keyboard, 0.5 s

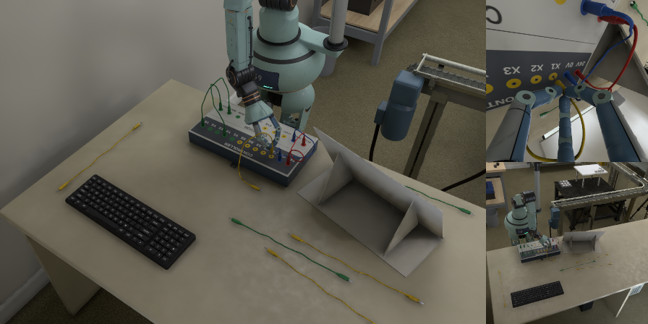R 87 1040 1096, 39 75 -53, 48 -66 -58, 6, tips 0 -17 147, 10 -1 142, -6 -1 141. Base. Camera 1147, 0 71 70, 100 0 0

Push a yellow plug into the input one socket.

> f5 k3 l1 z2
